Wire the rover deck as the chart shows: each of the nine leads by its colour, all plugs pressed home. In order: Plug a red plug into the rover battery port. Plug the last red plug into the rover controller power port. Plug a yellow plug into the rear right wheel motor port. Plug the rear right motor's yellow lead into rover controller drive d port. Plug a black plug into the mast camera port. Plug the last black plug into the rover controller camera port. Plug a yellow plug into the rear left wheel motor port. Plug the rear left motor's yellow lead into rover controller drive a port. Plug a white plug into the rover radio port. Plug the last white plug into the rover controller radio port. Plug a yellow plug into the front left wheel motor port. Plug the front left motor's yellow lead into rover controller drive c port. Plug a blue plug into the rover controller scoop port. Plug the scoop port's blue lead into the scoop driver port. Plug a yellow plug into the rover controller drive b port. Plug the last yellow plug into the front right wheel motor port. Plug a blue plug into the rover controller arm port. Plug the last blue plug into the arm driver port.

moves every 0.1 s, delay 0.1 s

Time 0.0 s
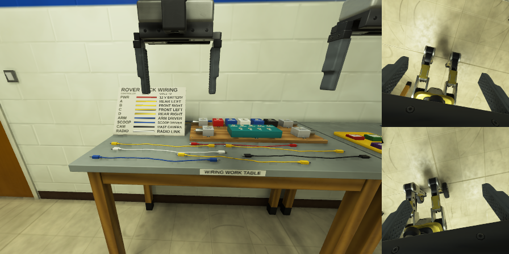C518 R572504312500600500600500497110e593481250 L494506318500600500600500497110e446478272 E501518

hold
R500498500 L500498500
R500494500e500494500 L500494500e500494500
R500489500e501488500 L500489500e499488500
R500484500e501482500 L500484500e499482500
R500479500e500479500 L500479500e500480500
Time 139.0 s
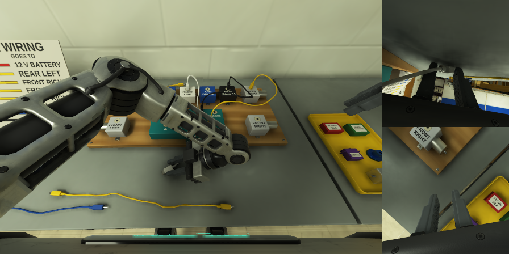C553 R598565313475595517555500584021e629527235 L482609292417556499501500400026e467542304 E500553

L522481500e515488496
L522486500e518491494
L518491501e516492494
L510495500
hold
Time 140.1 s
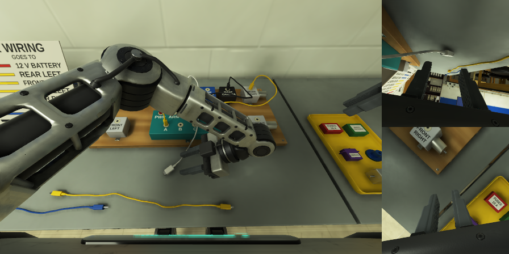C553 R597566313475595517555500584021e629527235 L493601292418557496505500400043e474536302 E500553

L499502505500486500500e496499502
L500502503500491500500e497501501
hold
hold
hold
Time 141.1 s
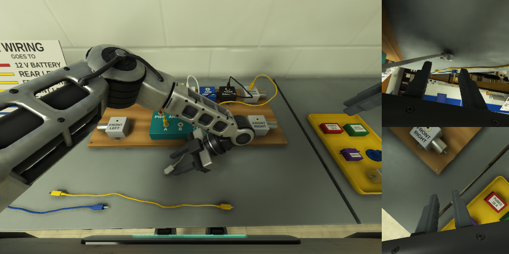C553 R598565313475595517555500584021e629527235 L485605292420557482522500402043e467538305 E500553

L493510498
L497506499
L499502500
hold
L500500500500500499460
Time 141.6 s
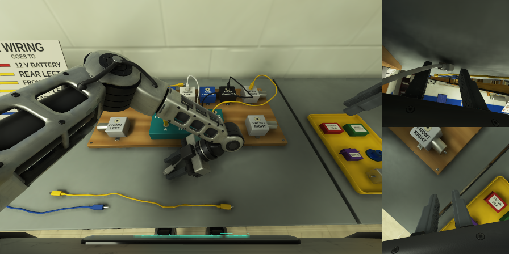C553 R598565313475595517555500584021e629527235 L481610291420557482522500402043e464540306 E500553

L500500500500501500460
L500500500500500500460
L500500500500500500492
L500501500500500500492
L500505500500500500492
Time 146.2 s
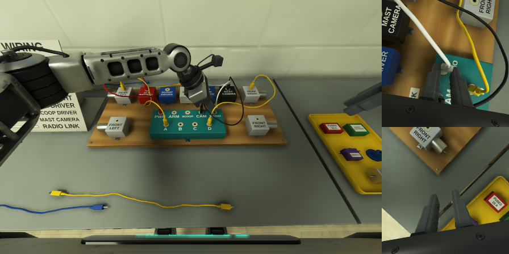C553 R597565313475595517555500584021e629527235 L521592340555583500501500400016e427540307 E500553

L499501500
L499503501
L500506500
L500508500
hold
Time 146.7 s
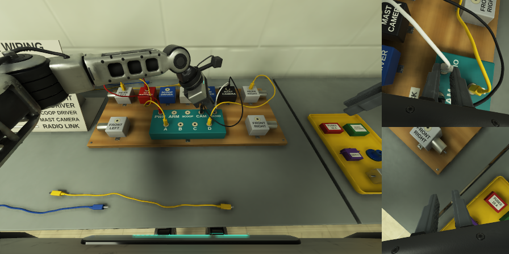C553 R597565313475595517555500584021e629527235 L521593341556583501501500400016e427541306 E500553

L500506499499500500500
hold
hold
L500508500
L500511500
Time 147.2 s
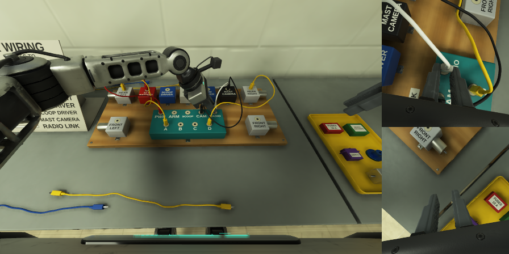C553 R598565313475595517555500584021e629527235 L521594341557582501501500400016e426541306 E500553

L500512500
L500514500
L501514500
hold
hold
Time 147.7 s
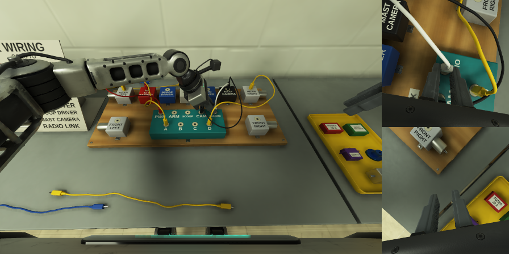C553 R598565313475595517555500584021e629527236 L521595341557582501501500400016e427543307 E500553

L500504500
L500500500
L500499500
hold
hold
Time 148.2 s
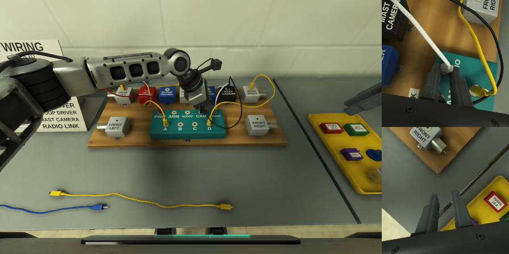C553 R598565313475595517555500584021e629527235 L521595341556583500501500400016e427542306 E500553

hold
L500498500500500500511
hold
hold
hold
L498499500
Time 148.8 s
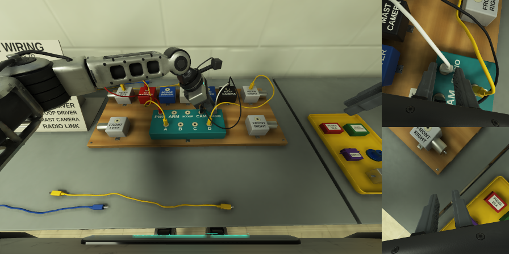C553 R597565313475595517555500584021e629527235 L521595341555583501501500400027e427542306 E500553

L490487500
L481472500e480483497
L474462500e475479495
L471458499e475478494
L470456499500500502500
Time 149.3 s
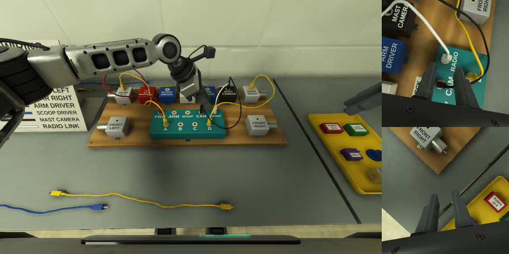C553 R597565313474595517555500584021e629527235 L513585341556583501501500400027e420536305 E500553

L469457498500499506500
L467458496499497511500
L464461492499496516511
L462465485499496517500e490465491
L459471479498495518500e487468488
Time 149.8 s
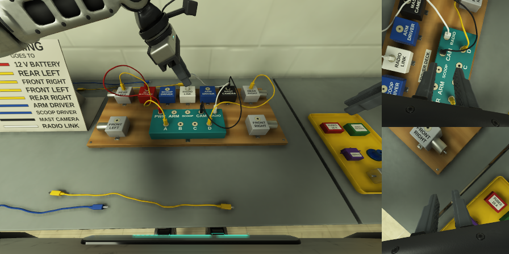C553 R598565313475595517555500584021e629527235 L496561339543590502505500400037e411521301 E500553

L455480473498495518500e483475485
L453488470498496518500e481481483
L452495469497496517500
L452499468496495517500
L452501467496495517500
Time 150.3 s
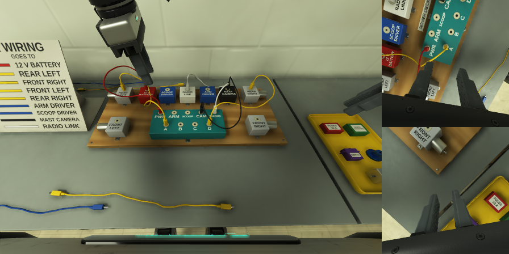C553 R598565313475595517555500584021e629527235 L472552325512599502513501401038e401509293 E500553

L452501467497496518500
L452500467496496518500e482493480
L452500466496495517500e483486475
L453500465496495517500e483482471
L454501465495496517500e486481470
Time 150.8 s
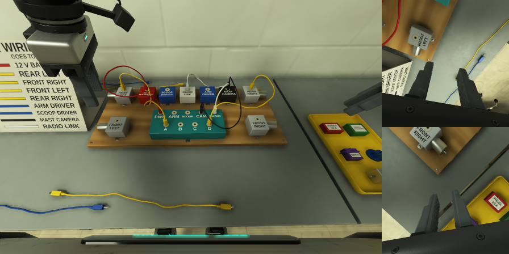C553 R597565313474595517555500584021e629527235 L446552307481598496522501402038e390505281 E500553

L456509466495496517500e488484472
L460519469495495517500e491490479
L468532474494495516500e498499496
L477542480494495516500
L484547485494496517500
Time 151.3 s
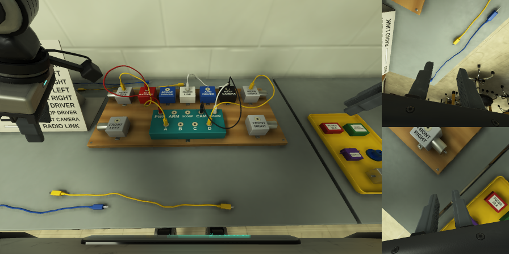C553 R598565313475595517555500584021e629527235 L424560290454588486530500404038e384499270 E500553

L488549487494496517500
L490549487494495516500
L491548487494495515500
L491545488494496514500
L492541489495497512500
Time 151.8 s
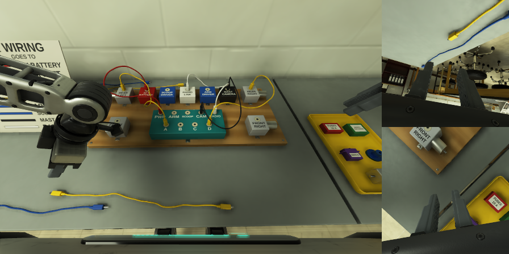C553 R597565313475595517555500584021e629527235 L417586283431567472538500408038e394510288 E500553

L491532491497498507500
L491523494
L494512497
hold
L500500500
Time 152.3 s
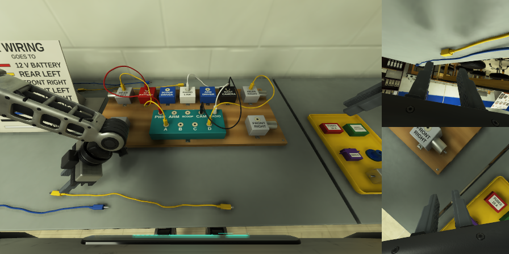C553 R598565313475595517555500584021e629527235 L413601279425557466541500409038e400522295 E500553

hold
L498501499
L489507495500501500500
L480514490e485512488
L479518489500501500500e481517485
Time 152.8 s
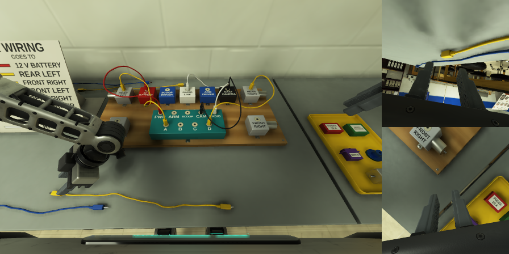C553 R597565313475595517555500584021e629527235 L409603277425557467540500408038e398523294 E500553

Re500500500 L483517492e482519484
L489514495500501500500e488515489
L493510497e493510493
L497506499e496506496
Le499502499
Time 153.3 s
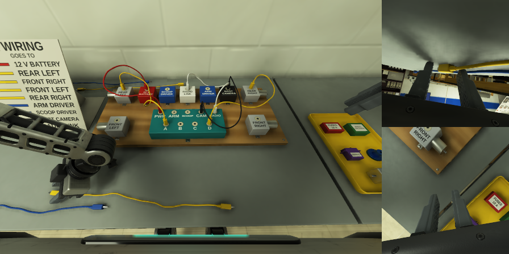C553 R597565313475595517555500584021e629527235 L402610274424557468539500408038e391530287 E500553

hold
hold
hold
L500501500500500499462
hold
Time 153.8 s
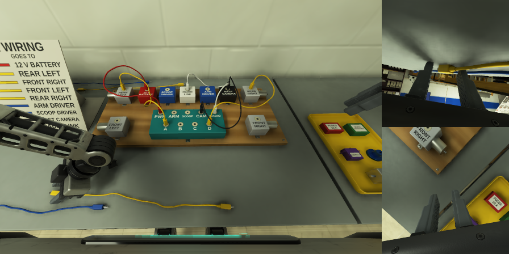C553 R597565313475595517555500584021e629527235 L402610274424557468539500408038e390531287 E500553

hold
hold
hold
hold
L504487502502499496500
L508473504504498492500
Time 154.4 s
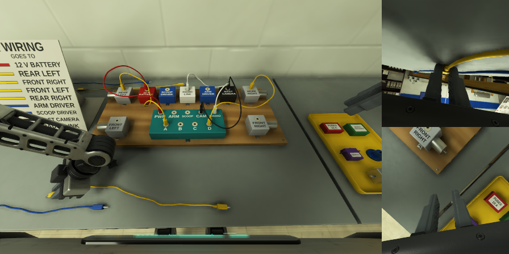C553 R597565313475595517555500584021e629527235 L402610274425558468539500408011e390531287 E500553

L510465506506497488500
L509464506507496486500
L508464507507495485500
L507465508507495484500
L507464509508496484500
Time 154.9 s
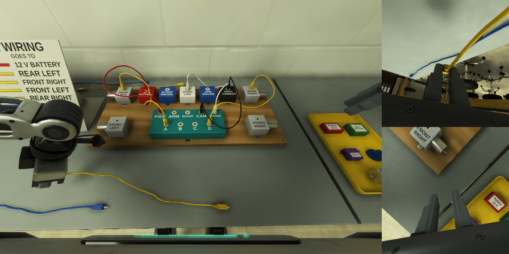C553 R597565313474595517555500584021e629527235 L407591277444578472546500411011e378520270 E500553

L507464509509496485500
L508464510509495485500
L509465514509495484500
L510469520509495485500
L513474527509495485500
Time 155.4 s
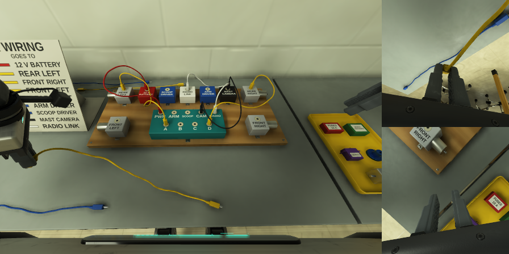C553 R598565313475595517555500584021e629527235 L412572284472595483553500415011e371521249 E500553

L516482533510496485500
L518490537510496485500
L518496539511495485500e503492507
L518499540511495485500
L518500540512496485500
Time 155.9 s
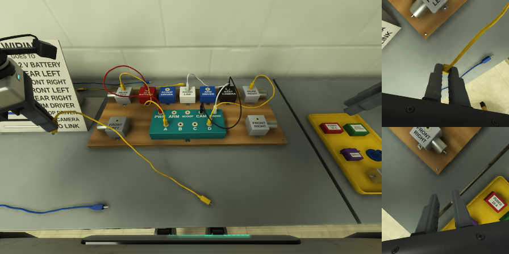C553 R597565313475595517555500584021e629527235 L421566302500600500560500420011e371519250 E500553

L518503539512496486500
L518507539512495486500
L517513537513495486500
L514521532513495486500
L512527526513495486500
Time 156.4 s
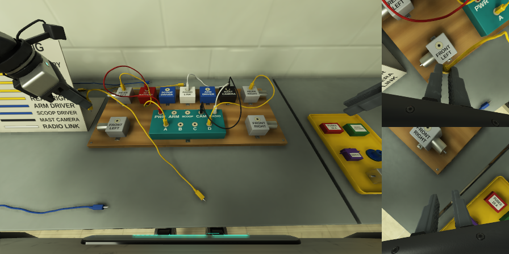C553 R597565313475595517555500584021e629527235 L430570323525594522567500425011e372519254 E500553

L509532520513495487500
L506534514512496488500
L504531506508498492500
L501526501
L500515499
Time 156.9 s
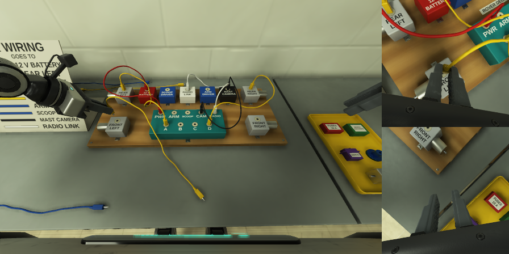C553 R598565313475595517555500584021e629527235 L434586331540582541571500430011e371525251 E500553

L500506499
hold
hold
L500505500
L500510500
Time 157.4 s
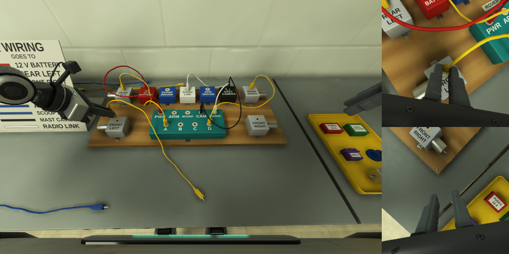C553 R598565313475595517555500584021e629527235 L434588331540582541571500430011e371526252 E500553

L499510499
L499507500
L500506500
L500508500
hold
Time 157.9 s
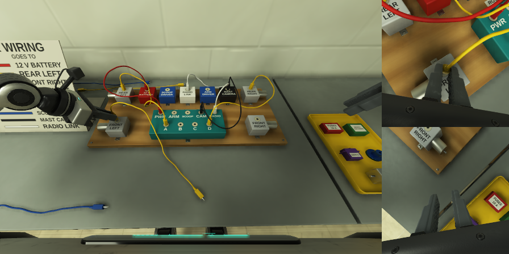C553 R597565313475595517555500584021e629527235 L434592331540582541571500430011e371526253 E500553

L500506500
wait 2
L500507500
L500510500
L501513500
L501515500
